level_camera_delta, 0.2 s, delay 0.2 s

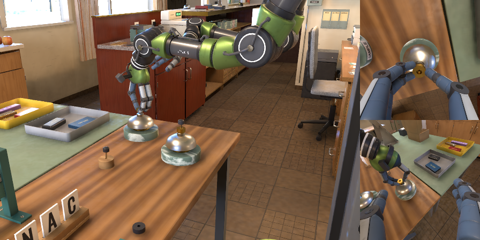R -71 251 1253, -73 54 -41, -45 7 89, 126, tips 0 -75 146, 12 74 147, -12 74 147. L -136 362 1104, 0 100 0, -64 0 77, 17, tips 0 18 144, 12 -17 146, -12 -16 146. Camera 465, 0 35 94, 100 0 0

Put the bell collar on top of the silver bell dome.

R500500500500500500500 L502502500500591500485t500491497i500508498m500508498
